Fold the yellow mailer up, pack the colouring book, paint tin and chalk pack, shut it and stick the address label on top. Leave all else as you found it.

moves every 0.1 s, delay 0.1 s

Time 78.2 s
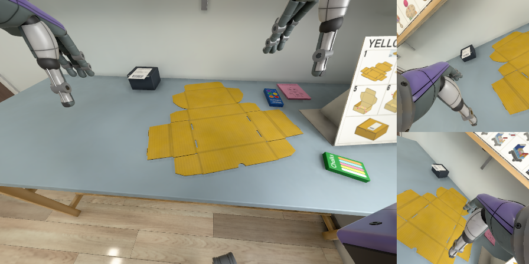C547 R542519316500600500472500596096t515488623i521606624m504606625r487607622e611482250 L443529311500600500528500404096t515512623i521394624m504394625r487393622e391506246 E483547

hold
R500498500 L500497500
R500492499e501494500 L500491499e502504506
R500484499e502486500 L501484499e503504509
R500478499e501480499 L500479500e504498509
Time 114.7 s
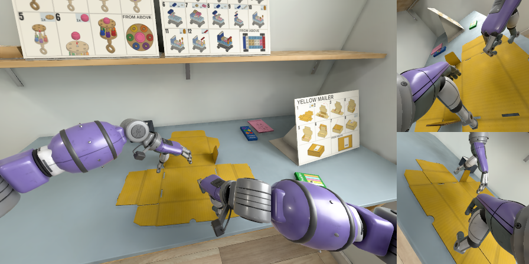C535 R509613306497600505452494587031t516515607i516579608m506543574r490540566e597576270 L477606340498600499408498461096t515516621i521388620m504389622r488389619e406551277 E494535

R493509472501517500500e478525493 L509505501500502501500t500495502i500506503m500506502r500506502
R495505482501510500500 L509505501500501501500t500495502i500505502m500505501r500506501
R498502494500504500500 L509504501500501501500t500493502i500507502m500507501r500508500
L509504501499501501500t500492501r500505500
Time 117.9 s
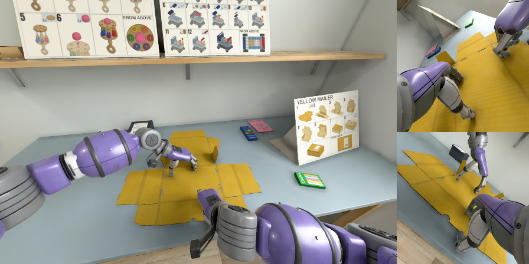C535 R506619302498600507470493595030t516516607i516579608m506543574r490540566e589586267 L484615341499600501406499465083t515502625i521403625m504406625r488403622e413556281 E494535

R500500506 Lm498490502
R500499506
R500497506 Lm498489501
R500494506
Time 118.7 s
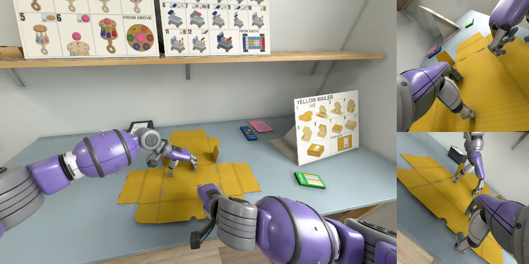C535 R506615304498600507470493595030t516516607i516579608m506543574r490540566e588585269 L484614341499600501406499465086t515502625i521403625m503400626r488403622e413556280 E494535

R499485509t500499500e497492512
R499484512 Lm501498501
R499484515 Lm501499501
R499485519 Lm501500501
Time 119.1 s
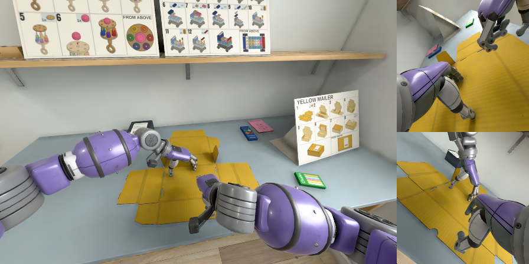C535 R505608309498600507470493595030t515516607i516579608m506543574r490540566e587582274 L484615341499600501406499465086t515502625i521403625m503400625r488403622e413556280 E494535

R498487522 Lm501501502
R498491525
R498495526 Lm501502502
R498501524 Lm501503503
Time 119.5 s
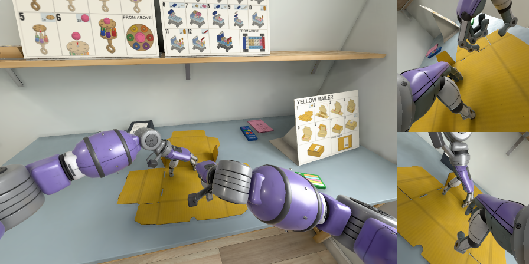C535 R504603318498600506470493595030t515516607i516579608m506543574r490540566e585579278 L484615341499600501406499465086t515502625i521403625m503400624r488403622e413556280 E494535

R498509519
R499511513 Lm501504503
R500507506 Lm502504502
Lm502505502
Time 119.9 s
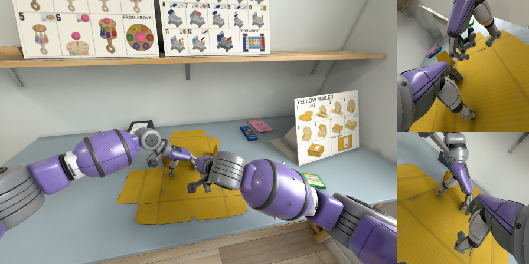C535 R504606325498600506470493595030t515516607i516579608m506543574r490540566e583579279 L484615341499600501406499465085t515502625i521403625m503401625r488403622e413556280 E494535

hold
Lm502506502
R501504492
R503510475e508505490 Lm501507502
R504514463e510508485
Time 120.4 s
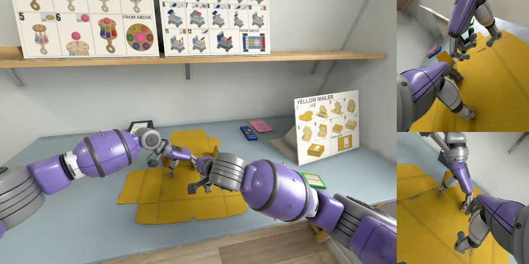C535 R504607323497600507470493595030t515516607i516579608m506543574r490540566e584580278 L484615341499600501406500465085t515502625i521403625m504401625r488403622e413556280 E494535

R504515461e509510483
R505515461 Lm502508503
R505515460
R503515470
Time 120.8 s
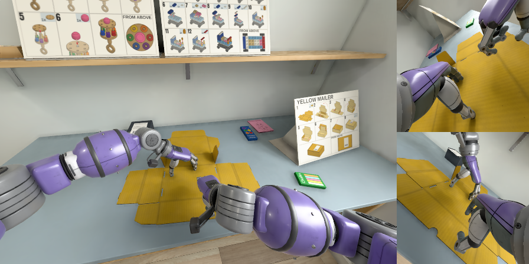C535 R506613306497600507470492595030t515516607i516579608m506543574r490540566e588584271 L484614341499600501406500465085t515502625i521403625m504402625r488403622e413556280 E494535

R501516488 Lm502509502
R500513500
R500508504
Lm502510502
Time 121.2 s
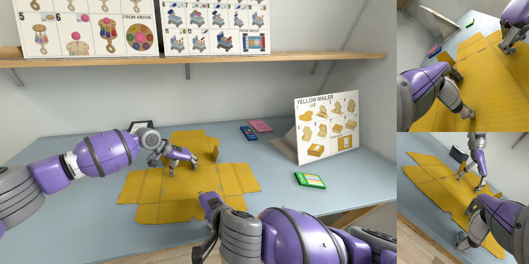C535 R507619299498600507471493595030t515516607i516579608m506543574r490540566e590587265 L484614342499600501407500465085t515502625i521403625m504402625r488403622e413556280 E494535

hold
R499502505
R499502510 Lm501510501
R499501512 Lm502511501
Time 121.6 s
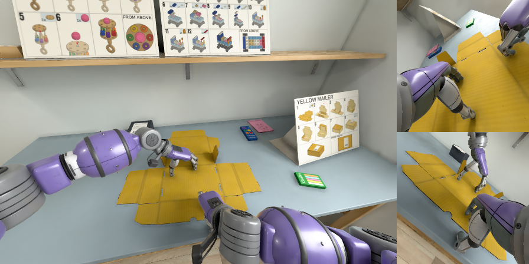C535 R506619300497600507470493595030t515516607i516579608m506543574r490540566e590587266 L484614342499600501407500464085t515502625i521403625m504402625r488403622e413556281 E494535

R499500511
R499500508t501499500e499496505
R499500506
R499499506t500501500 Lm502511502
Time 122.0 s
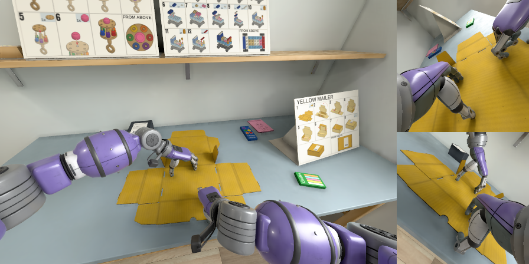C535 R506619303498600506470493595032t516514607i516579608m506543574r490540566e589586268 L484615342499600501407499464084t515502625i521403625m504403625r488403622e413556281 E494535

R499497505t500502500 Lm502512502
R499494505t500503499
R499491506t499504498
R499491506t499505498
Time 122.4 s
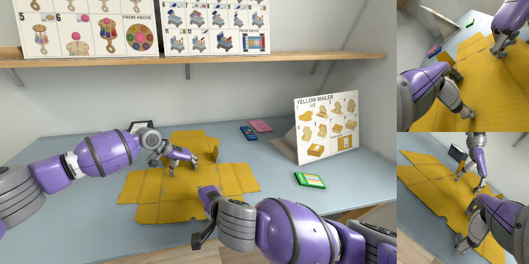C535 R506618304498600506470494595034t517512609i516579608m506543574r490540566e589585268 L484615342499600501407499464084t515502625i521403625m504403625r488403622e413556281 E494535

Rt498506497
Lm502513502
Rt498507496
Rt497507496
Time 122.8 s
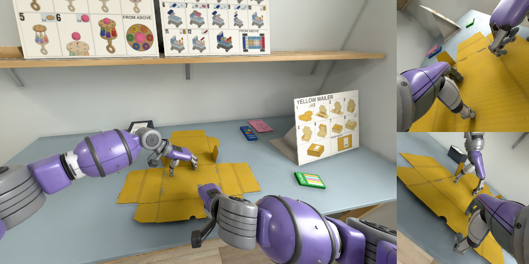C535 R506616304498600506470493595033t517513609i516579608m506543574r490540566e589585269 L484614342499600501407499464084t515502625i521403625m503403625r488403622e413556281 E494535

R499496507t497507496 Lm503513501
R498491509t497507495
R498487510t498504497
R498485509t501497501
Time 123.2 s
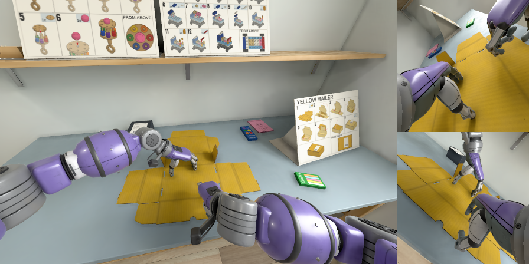C535 R506614306497600507470493595026t515520605i516579608m506543574r490540566e588584270 L484615342499600501407499464083t515502625i521403625m504405625r488403622e413556280 E494535

R499484511t501495502
R498484515 Lm502510502
R498485519
R498487522 Lm502509502
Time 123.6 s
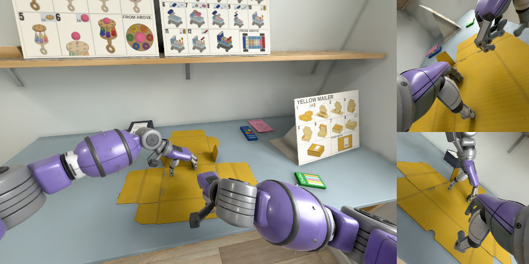C535 R505608310498600507470493595029t516517607i516579608m506543574r490540566e586582274 L484615342499600501407499464083t515502625i521403625m504405625r488403622e413556281 E494535

R498491524t500499500e495490512
R497495525
R498501524 Lm502509502
R498509519
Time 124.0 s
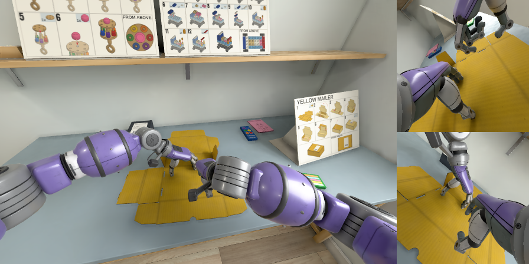C535 R504603320498600506470493595030t516516607i516579608m506543574r490540566e584578279 L484615342499600501407499464083t515502625i521403625m504405625r488403622e413556280 E494535

R499511512 Lm502508502
hold
hold
hold
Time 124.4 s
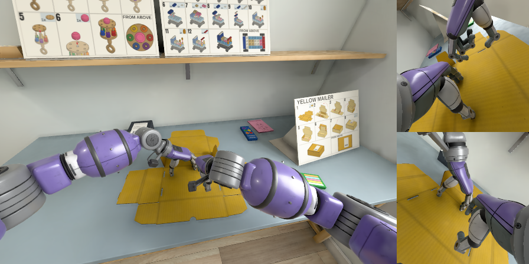C535 R504606326498600506470493595030t516516607i516579608m506543574r490540566e583579279 L484615342499600501407499464083t515502625i521403625m504405625r488403622e413556280 E494535

R500501501
R500502498 L497513496m502507502
R502507483 L497514498
R503512467 L497515499
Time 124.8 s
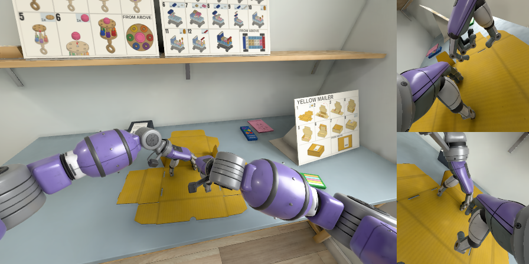C535 R504607324498600507470493595030t516516607i516579608m506543574r490540566e583579279 L484615342499600501407499464083t515502625i521403625m505405625r488403622e413556280 E494535

R504514461e509509484
R504515460e509509484 Lm501505503
R504516460e508511482 Lm500504503
R503516462e506511481
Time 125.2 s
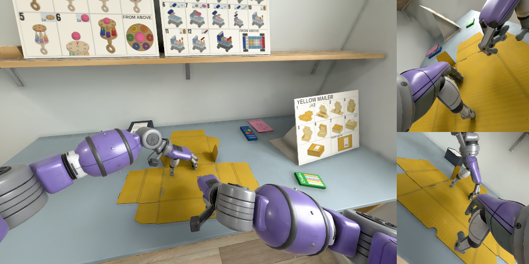C535 R506613307497600507471492595030t516516607i516579608m506543574r490540566e588583272 L484614342499600501406500465082t515502625i521403625m506406625r488403622e414556281 E494535

R502515479 Lm500503503
R500515495 L496515498m500503503
R499511504 Lm499502503
R499505505
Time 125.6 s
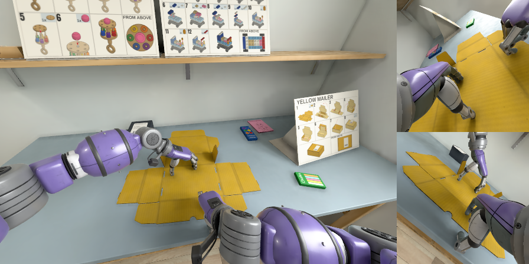C535 R506619299498600507471493595030t516516607i516579608m506543574r490540566e590587266 L484614343499600501406500465082t515502625i521403625m506406625r488403622e414556281 E494535

R499503507
R499503511 Lm499500502
R499503512 Lm499500502
R500503512t501500500
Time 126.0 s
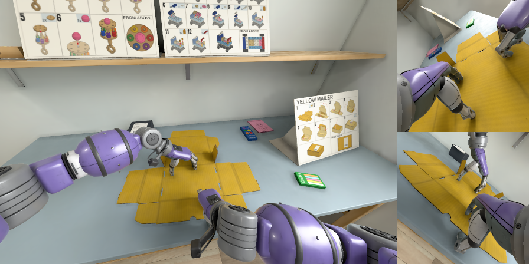C535 R506619302498600507470493595030t516516607i516579608m506543574r490540566e589587267 L484614343499600501406500465083t515502625i521403625m505406625r488403622e414556281 E494535

R500502511 Lm498499502
R500502509
R499502508 Lm498499502
R499501508501500500500 Lm499498502
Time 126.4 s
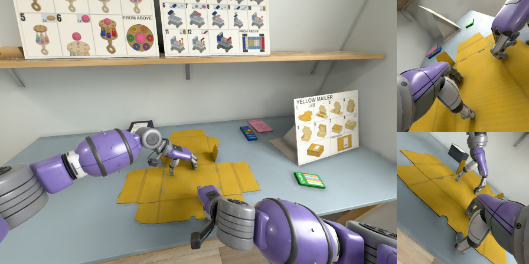C535 R506619305498600506470493595033t517513608i516579608m506543574r490540566e589586268 L484615343499600501406500465083t515502625i521403625m504406625r488403622e414556281 E494535

R499497507503498501500t499503499 Lm499498502
R499493507506497502500t499504499
R499489506508497503500
R499488506509496503500t498505498 Lm500498502
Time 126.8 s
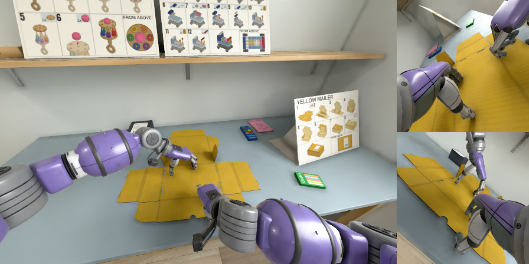C535 R505617305496599511467488594033t517513609i516579608m506543574r490540566e590585268 L484615343499600501406500465084t515502625i521403625m503404625r488403622e414556281 E494535

R499487507509495503500t498506497
R499485508509495503500t497506497e509492500
R499485509508496503500t498503498e508491501 Lm502499503
R499485509506497503500t500498501e506493502
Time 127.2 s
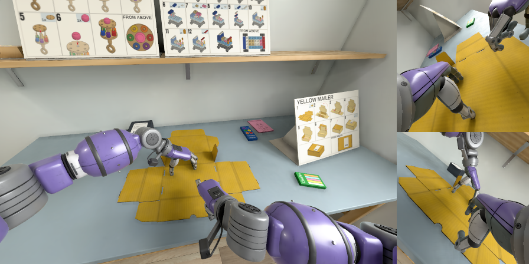C535 R505611308490597524462474589027t515518606i516579608m506543574r490540566e594583266 L484615343499600501406500465084t515502625i521403625m503403625r488403622e414556281 E494535

R499485512502499501500e500493508 Lm502499503
R499486516497501499500
R498489521492504497500
R499492524489506496500 Lm502500502
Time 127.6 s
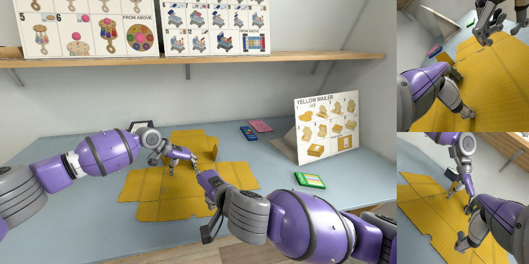C535 R504605313490597524462474589030t515516607i516579608m506543574r490540566e594580270 L484615343499600502407500465084t515502625i521403625m503403625r488403622e414556281 E494535

R499496526488507495500
R499500526488507496500
R499506522492504498500 Lm503500502
R499511517
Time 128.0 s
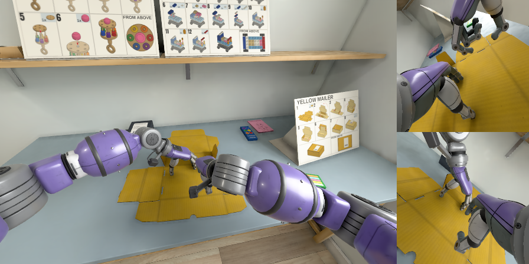C535 R504604323497600507470492595030t515516607i516579608m506543574r490540566e585578279 L484615343499600502407500464084t515502625i521403625m503403625r488403622e414556281 E494535

R499508509
R500504503
hold
hold
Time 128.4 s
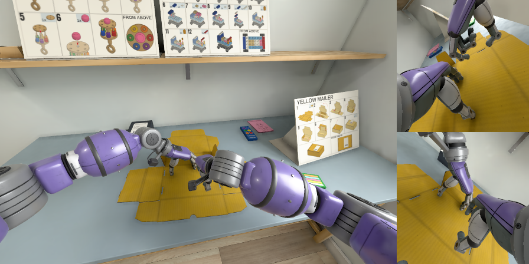C535 R504606326498600506470493595030t515516607i516579608m506543574r490540566e584578280 L484615343499600502407500464084t515502625i521403625m504403625r488403622e414556281 E494535

R502507484e506502495
R504513467
R504515461
R504515462
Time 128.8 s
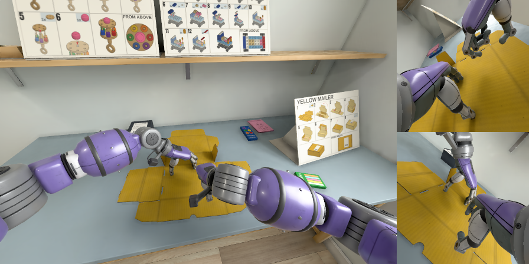C535 R505609317497600507470493595030t515516607i516579608m506543574r490540566e586579277 L484614343499600502407500464084t515502625i521403625m504403625r488403622e414556281 E494535

R504516461
R504515465e507509484
R502515480e505505490
R500515497
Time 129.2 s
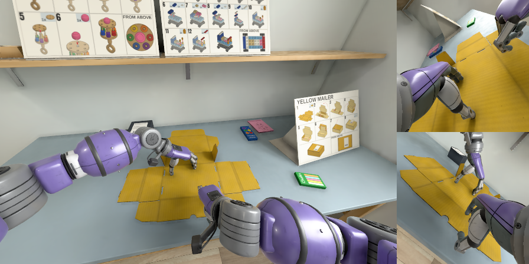C535 R506616301497600507470493595030t515516607i516579608m506543574r490540566e589584269 L484614343499600502407500464084t515502625i521403625m504403625r488403622e414556281 E494535

R500511504 Lm502501503
R500506506
R499503508
R499503511
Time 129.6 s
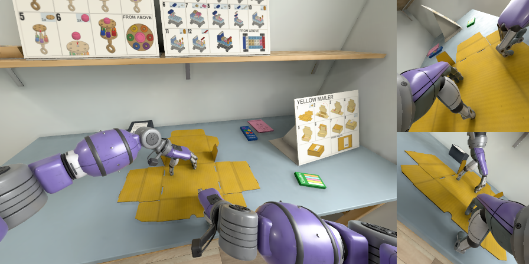C535 R506619302497600507470493595030t515516607i516579608m506543574r490540566e590585268 L484614343499600502407500464084t515502625i521403625m504403625r488403622e414556281 E494535

R500503511t501499500 L499515495
R500502511 L499515494m503501502
R500502510 L499515493
R499503509
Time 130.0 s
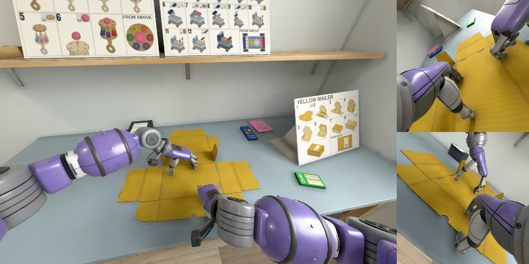C535 R506619305498600506470494595032t517514607i516579608m506543574r490540566e589584269 L484614343499600502407500464084t515502625i521403625m503403625r488403622e413556281 E494535

R499503508501500500500t499502499 L499515494
Rt499504499
Lm505503502
Rt499506499
R500503506t498506498
R500498506504499501500t498507498 Lm506504502
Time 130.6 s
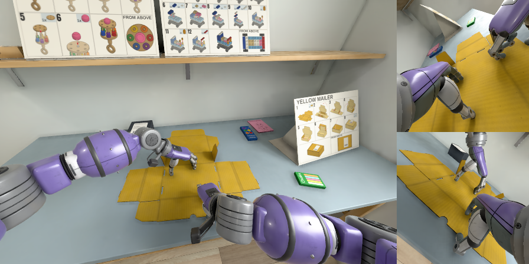C535 R506619306498600506470494595034t517512608i516579608m506543574r490540566e589584270 L484614343499600502407500463085t515502625i521403625m503402625r488403622e413556281 E494535

R499493506507497502500t498507498
R498489507509496503500t498508497
R498487508509496503500t497508496 Lm505505502
R499491508t497509495 Lm506505502
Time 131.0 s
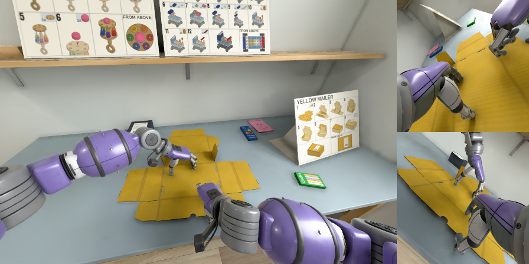C535 R505616306495599514466485593033t517513609i516579608m506543574r490540566e591584269 L484614343499600502407500463085t515502625i521403625m504402625r488403622e413556281 E494535

R499498504502499501500t499503498 Lm504505502
Rt501497501
Rt501495502
Lm502505502
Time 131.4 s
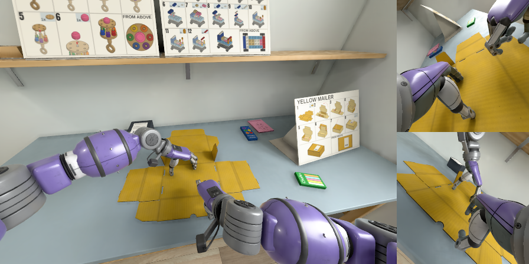C535 R505614308493598518465480591027t515518606i516579608m506543574r490540566e592583268 L484614342499600502407500464084t515502625i521403625m506403625r488403622e413556280 E494535

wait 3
Lm502505503
hold
Lm501505503
hold
R504493503499499500500t500499501i499501501 L498504494t500504500i500497500m502502502r500497500
R511479508498497499500e511481509 L497484495m502501502
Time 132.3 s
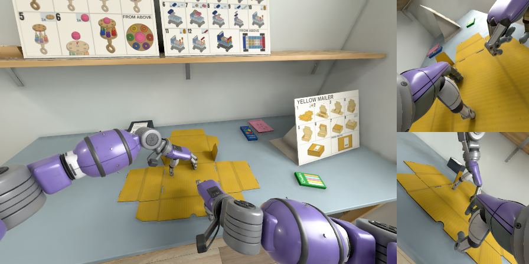C535 R505614308493598518465480591030t515516607i516579608m506543574r490540566e592583268 L484614342499600502407500464084t515502625i521403625m504404625r488403622e413556281 E494535

R520473515497495498500t500497503i500502503e520470510 L494468496497499504500t500504500i500497501m502501502r500497500
R529478521495493497500i500502503e528464503 L486461498498496502500m499497499r500498500
R536484526494491497500t500496505i500503505 L475469495498493502500t500499500i500501500m498497498r500499500
R539487529493491497500 L465477494499490502500t500499500m498497498
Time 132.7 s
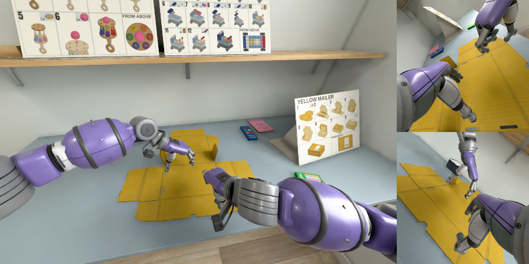C535 R513605313495599513458486590034t515513610i516581611m506543574r490540566e600572270 L480603340496600498408495462092t515507624i521399626m506403627r488400622e410550280 E494535

R539489529493491497500t500497505i500503506 L459484493499488502500t500499500r500502500e472486480
R536490528494491497500 L457488494498487502500t500496501i500502501m500501500e474487479
R532492528494492497500t500497505i500504506 L456493497498486502500t500498500i500502500m500502500e477492478
R526496528495493497500t500497505 L456498500498485502500t500496501i500503501m500501500r500501500e481495480
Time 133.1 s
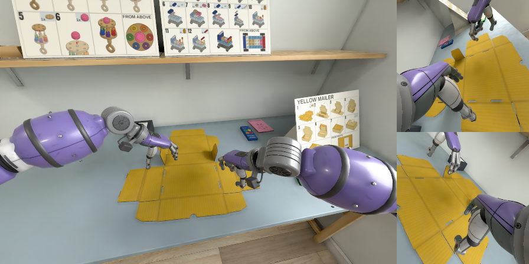C535 R530600326499600503445497583040t515509615i515585618m506543574r490540566e611558267 L463595337493600496416492446090t515505625i521401626m504400626r488401622e398544272 E494535

R522500527496493496500t500497505i500503505 L457503503498485502500t500490502i500506501m500502500r500502500e485496483
R519502527496494496500t500498505i500502504 L457507506497484502500t499500500i500499500m500500499e489498487
R516503526496494497500t500497504i500503503 L460511508497484502500t500495500i500502500m500502500e493500491
R515504526496494497500t499496502i500503501 L464515507498486502500t500507498i500497499m500501500
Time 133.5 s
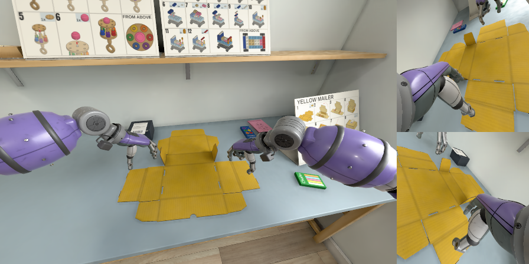C535 R541599337504600496437505577046t515505622i515590624m506543574r490540566e610554271 L444596338492599491431488429079t515498626i521406627m504403625r488403622e391542264 E494535

R514505525497495496500t500496501i500503501 L473522505499490502500t500502500i500499500m500502501
R514508524497495496500t501495500i500503500 L483534503499493502500t500491501i500505501m500505500
R511515520497496497500t500496500i500503500 L492531502t500499500i500499500m500501500
R507527513498497498500 L498515501t500494500i500503500m500502500
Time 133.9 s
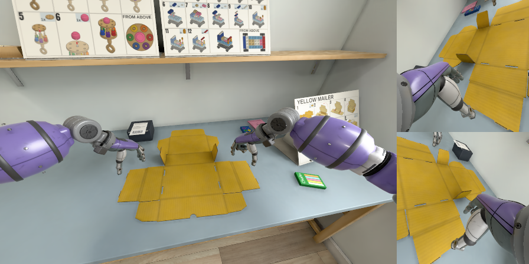C535 R547601348509599491431513571053t515500624i515594626m506543574r490540566e604555277 L432606340492599487444484419079t515499626i521405627m504405626r488403622e390545262 E494535

R504528507i500501500 L500505500t500488500i500507500m500503500
R502520502 L501506499
R501511501 L500509500t500510499i500495499m500496500
R500510500 L500510500t500516498
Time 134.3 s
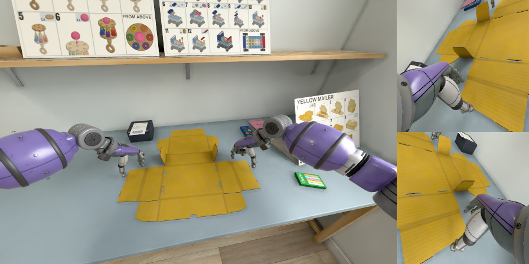C535 R549611352511599489429516569057t515498624i515596625m506543574r490540566e601559279 L431611340491599487444484418061t515487626i521412627m504409626r488403622e391547262 E494535

R500507500 L500508500
R500503500
Lm500498500
hold
